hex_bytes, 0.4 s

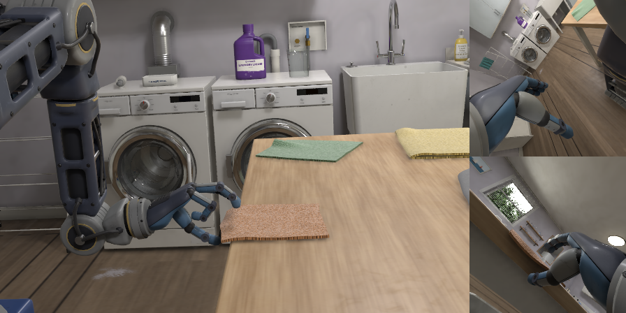R -37 311 935, 86 50 -7, 50 -87 -3, 56, tips 12 5 104, 20 73 105, 5 74 105, -9 34 55. L -370 103 961, 0 100 0, -7 0 -100, 81, tips 13 10 103, 18 -89 104, 3 -89 105, -11 -90 102. Camera 318, -1 22 98, 100 6 0

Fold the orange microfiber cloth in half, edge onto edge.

7EF80880F7FE8167EF7F380486980380079E80080079E801800800800801800800800800800000800800800800800800800800800800800800
